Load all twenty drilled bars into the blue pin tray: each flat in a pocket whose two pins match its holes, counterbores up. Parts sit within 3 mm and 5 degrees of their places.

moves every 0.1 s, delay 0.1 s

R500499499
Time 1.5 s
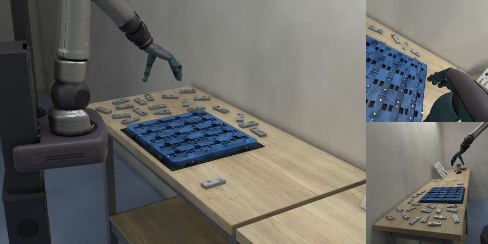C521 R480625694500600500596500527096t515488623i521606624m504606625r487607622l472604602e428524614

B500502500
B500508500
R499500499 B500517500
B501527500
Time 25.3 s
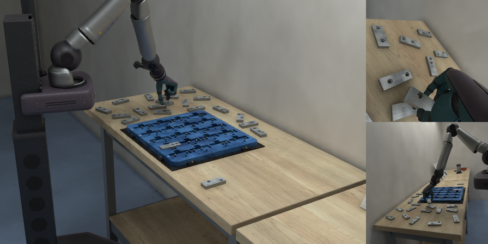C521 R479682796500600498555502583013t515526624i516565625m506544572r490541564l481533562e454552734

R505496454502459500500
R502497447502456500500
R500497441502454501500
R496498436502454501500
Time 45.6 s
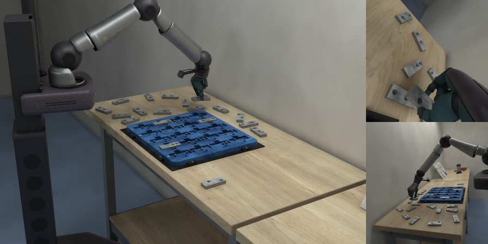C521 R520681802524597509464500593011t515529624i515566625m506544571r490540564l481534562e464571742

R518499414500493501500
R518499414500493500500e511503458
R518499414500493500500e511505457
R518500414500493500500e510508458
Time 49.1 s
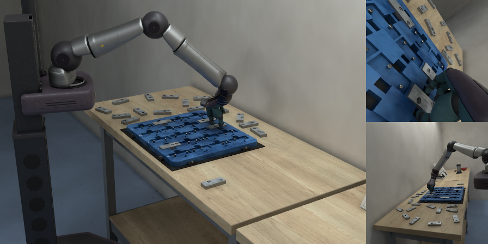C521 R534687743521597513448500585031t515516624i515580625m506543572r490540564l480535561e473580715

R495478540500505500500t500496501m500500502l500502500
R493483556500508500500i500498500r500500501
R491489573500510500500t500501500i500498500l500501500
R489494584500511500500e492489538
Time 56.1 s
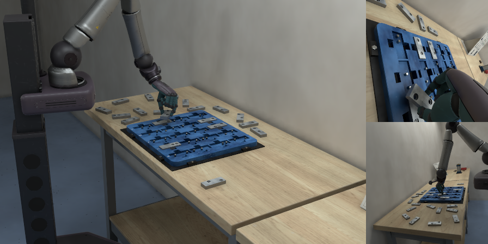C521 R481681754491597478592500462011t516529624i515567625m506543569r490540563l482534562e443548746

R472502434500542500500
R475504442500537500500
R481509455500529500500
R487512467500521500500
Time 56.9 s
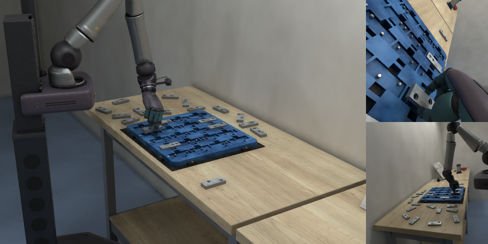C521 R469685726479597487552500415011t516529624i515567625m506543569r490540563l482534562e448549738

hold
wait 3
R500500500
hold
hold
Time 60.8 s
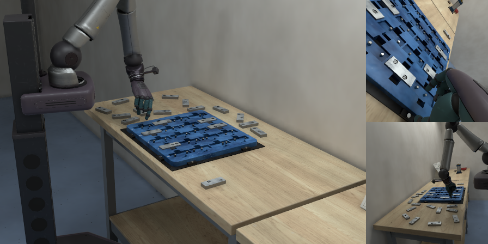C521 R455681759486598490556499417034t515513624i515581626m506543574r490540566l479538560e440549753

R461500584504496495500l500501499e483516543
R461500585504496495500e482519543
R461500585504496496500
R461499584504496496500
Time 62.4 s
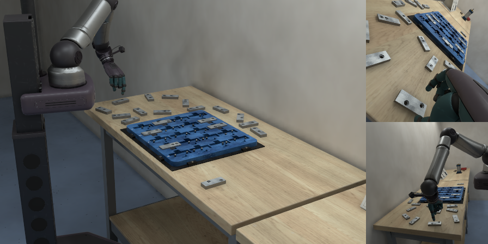C521 R423682832500600499565500424034t515513624i515581626m506543574r490540566l479539559e419571789

hold
hold
R503513499t500505501i500495500
R506525499
R506533499t500505500i500495500
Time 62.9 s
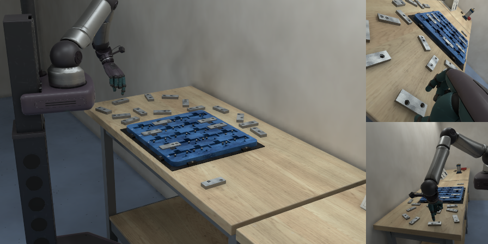C521 R423684832500600500565500424029t515516625i515577626m506543574r490540566l479539559e420572790

R505532499t500505500i500495500
R502524499i500494500
R501516499t500504500i500494500
Rt500505500i500494500
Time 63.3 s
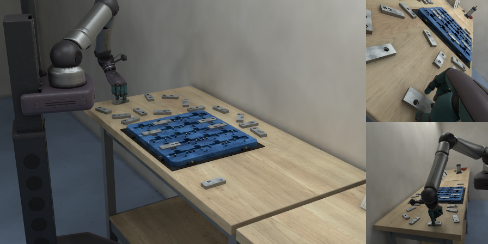C521 R425693833500600500565500424021t515521625i515571626m506543574r490540566l479539559e420578792

Rt500505500i500494500
Rt500505500i500494500
R499500499t499500500i500494500
Rt500510497i501490497m500500499
Rt502527491i504474490m500500497r500500497l500500498
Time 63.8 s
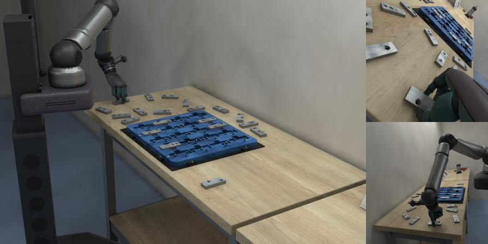C521 R425694832500600500565500424015t515524625i515566626m506543574r490540566l479539559e420578793

Rt505542481i507462479
Rt505544478i508459476m500500497r500500497l501500497
Rm500500497r500500498l503497502
Rl503497502
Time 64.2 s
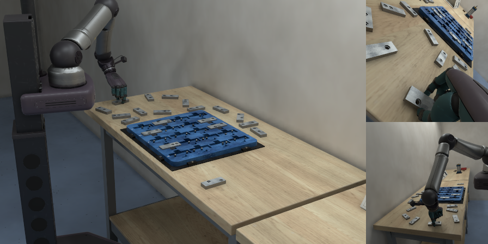C521 R424694833500600500565500424012t515528624i516565625m506544570r490540563l480538557e419579793

Rt506542479l502497503
Rt506541480i508458477l502498503
Rl502498503
Ri508457476
hold
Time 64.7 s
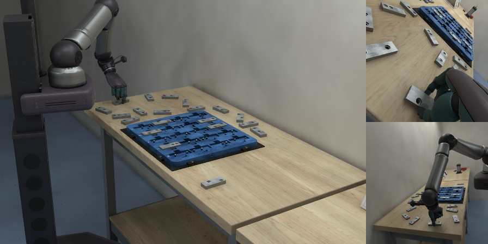C521 R425694833500600500565500424012t515528624i515566625m506543569r491540562l482534561e419579793

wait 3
R500494499e503499499
R501487498e504493496
R505476493e506483490
R512469485500501500500e509475484
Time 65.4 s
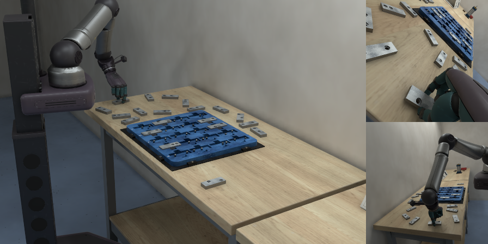C521 R425692833500600500565500424012t515529624i515566625m506543569r491540562l482534562e420577791

R522468473500502500500e514469477
R533472462500503500500e519467472
R543481452500504500500e523469468
R549489445500505500500e526473467
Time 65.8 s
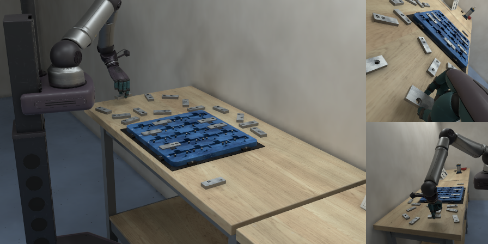C521 R432683825500600500563500423011t515529624i515566625m506543569r491540562l482534562e426566783

R553495441500505500500e526477467
R554497440500505500500e526480467
R554498439500505500500e524482467
R554498439500506500500e523485467
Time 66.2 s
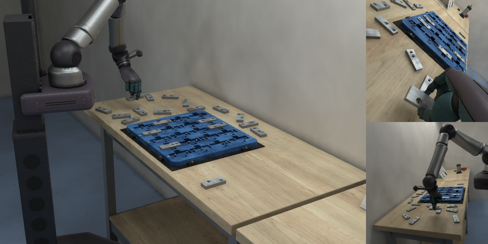C521 R448682808500600501559501420011t515529624i515566625m506543569r491540562l482534562e434559773

R554499438500506500500e522487467
R554499439500506499500e521489467
R550501444500505499500e520493471
R543502450500504500500
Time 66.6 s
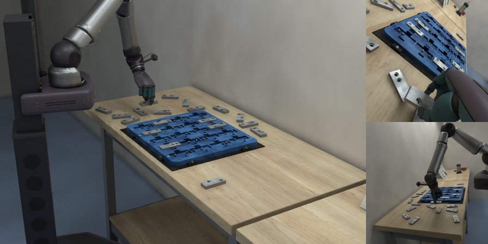C521 R465682790500600501554501416011t515529624i515566625m506543569r491540562l482534562e440555763

R533502461499503500500
R523501472
R513500483
hold
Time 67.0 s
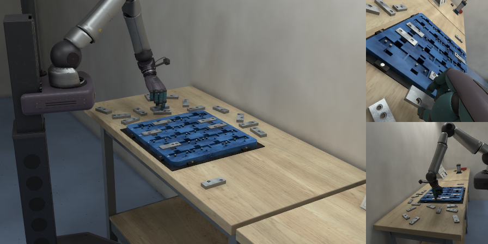C521 R475682778500600500552500414011t515529624i515566625m506543569r491540562l482534562e444555758

R502499496
hold
hold
hold
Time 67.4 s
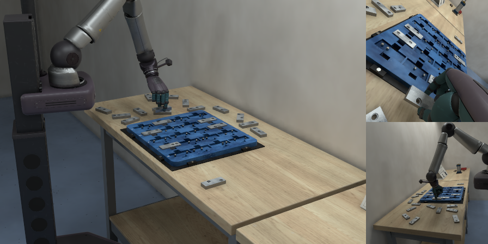C521 R476682777500600500552500414011t515529624i515566625m506543569r491540562l482534562e444555758

B500496500
B500485500
B500470500
B499455501
B499445501
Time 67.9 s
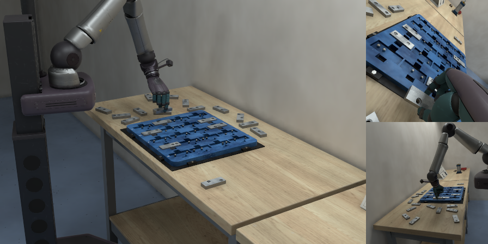C521 R478683770500600499552499414011t515529624i515566625m506543569r491540562l482534562e447554747

R499499498501500500500 B499440501
B500442500
B500448500
B499459500
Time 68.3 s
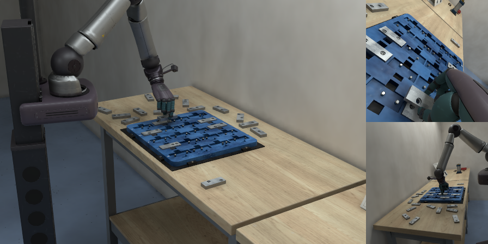C521 R484682746500600500552500414011t515529624i515566625m506543569r491540562l482534562e453555724

B499473501
hold
hold
hold
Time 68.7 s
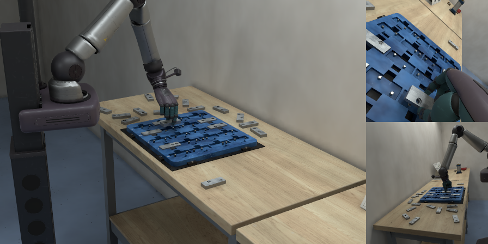C521 R487682736500600501552501415011t515529624i515566625m506543569r491540562l482534562e454555718

hold
hold
R500500497
R501506497500502500500
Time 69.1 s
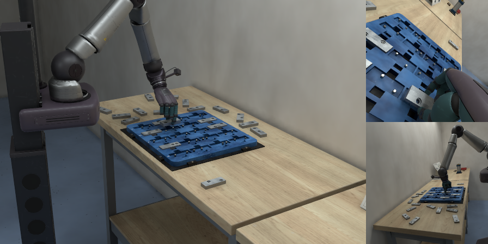C521 R486683738500600500552500415011t515529624i515566625m506543569r491540562l482534562e454555718

R502513496500503500500
R502514496
R501511497
R499508498
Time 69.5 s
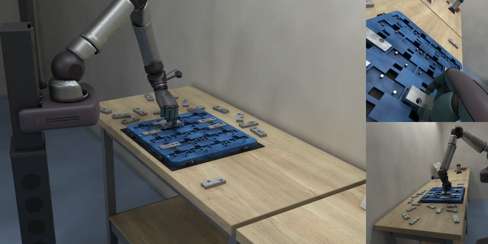C521 R487686737500600500550500413011t515529624i515566625m506543569r491540562l482534562e456557720

R499506498
R499507499
R499508499
hold
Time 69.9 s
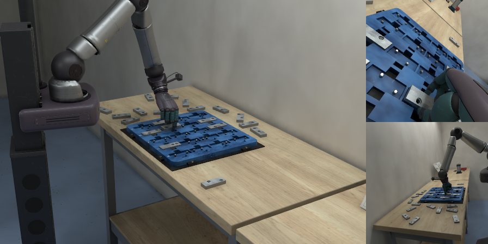C521 R487688737500600500550500413011t515529624i515566625m506543569r491540562l482534562e456558720

hold
hold
hold
R499501499
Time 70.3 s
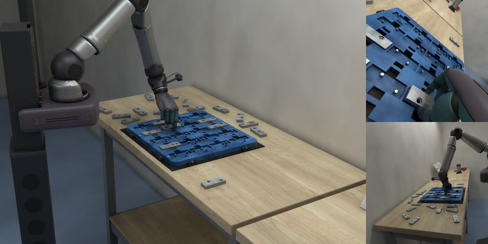C521 R487688737500600500550500413011t515529623i515567625m506543569r491540562l482534562e456559720

R499497499
R499494499
R499493499
R499493498
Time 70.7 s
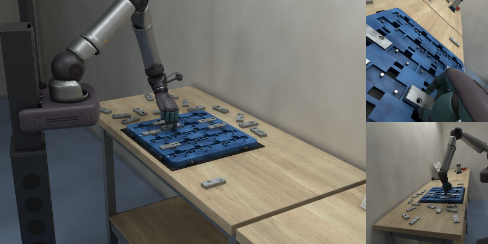C521 R487687737500600500550500413011t515529624i515567625m506543569r491540562l482534562e456558720

hold
hold
hold
hold
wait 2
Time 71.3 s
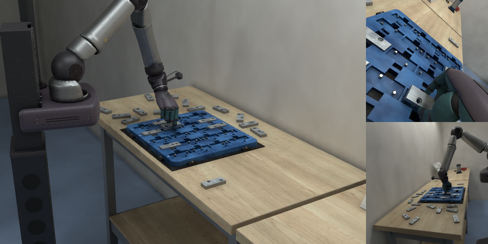C521 R487686736500600500550500413011t515529624i515567625m506543569r491540562l482534562e455557720

R499498500
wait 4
R499501500500501500500
R499502500
hold
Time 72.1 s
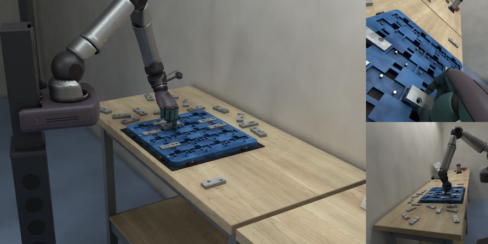C521 R487686737500600500549500413011t515529624i515567625m506543569r491540562l482534562e455557720

R499501500
R499502500
R499503499
R499505499
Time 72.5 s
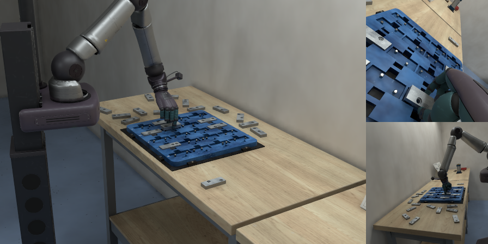C521 R487687737500600500549500413011t515529624i515567625m506543569r491540562l482534562e456558720

R500505499
R500506499
R500506499
R499505499
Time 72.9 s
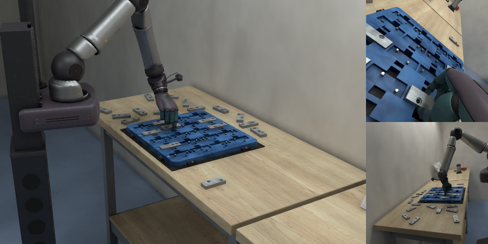C521 R487689737500600500549500413011t515529624i515567625m506543569r491540562l482534562e456559721

hold
hold
hold
R499500499t504532487i506465485l500500501
Rt501511497i502487497l500500501
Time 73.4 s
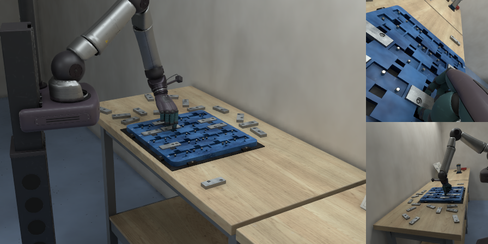C521 R487690737500600500549500413011t515529624i515567625m506543569r491540562l482534562e456560722

Rt500499500i500501500l501500500
R499498499t500497500i500503500l501500500
R499494499t500496500i500505500e501497495
R499489500t500484500i500514500m500500502r500500502l499502499
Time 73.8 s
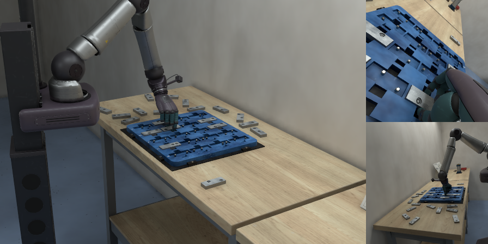C521 R487690737500600500549500413016t515526624i515570625m506543569r490540562l481534562e456560722

R497482507500497500500t501486500i500513500
R494477519500493500500t501491500i500507500m500500504l499503498
R489478537500487500500i499500500r500500502l499503499
R485482553500481500500i500498500l500501500
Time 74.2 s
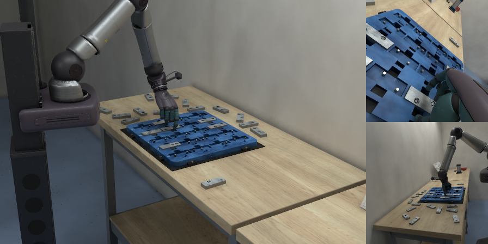C521 R486685740500600500552500415035t515513624i515582626m506543572r491540564l480536560e454557721

R481489567500475500500i500499500m500500501l500501500e485505522
R477494577500472500500l500501500e485511528
R476497583501470499500e485516531
R475498586501469499500r500500501e484518532
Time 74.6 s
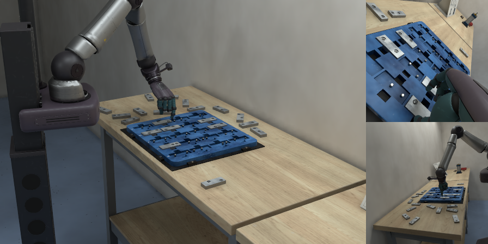C521 R480681760499600499572500430034t515513624i515580626m506543574r491540565l479538560e449559728

R474499587501468500500l500501499e484521532
R474499587501468500500e484523531
R475499587501468500500e484525531
R475499587501468499500e484527530
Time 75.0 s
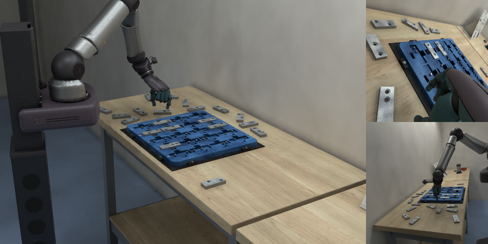C521 R473681787499600500591500457034t515513624i515580626m506543574r491540566l479539559e444565738

R475498587501468499500
R475498587501468499500
R475498587501468500500
R475499586501469500500
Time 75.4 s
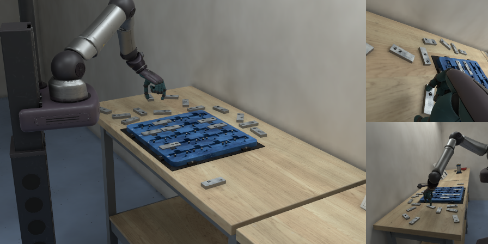C521 R466681814500600500599500490034t515513624i515580626m506543574r491540566l479539559e439574747

R477499579501471500500e485540525
R480499569501475500500e487540522
R485499553501480499500
R490499538501486499500
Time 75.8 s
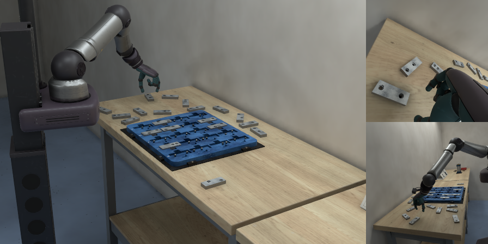C521 R459681838500600499598501519034t516513624i515580626m506543574r491540566l479539559e435586754

R494499522
R497498510501496500500
R498499503
hold
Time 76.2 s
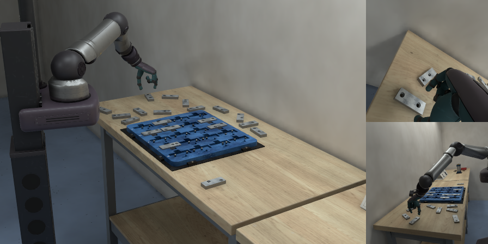C521 R457681846500600500596500528034t516513624i515580626m506543574r491540566l479539559e433589756

hold
hold
R501512502t500505501i500495500
R503525505
R504534506i500495500
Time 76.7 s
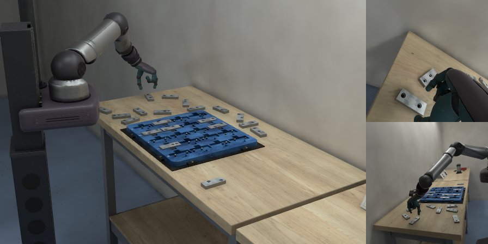C521 R457682846500600500596500529031t516515624i515578626m506543574r491540566l479539559e433592756

R503533505t500504500i500495500
R501524502t500504500i500495500
R500515500t500505500i500494500
R500508499t500505500i500494500
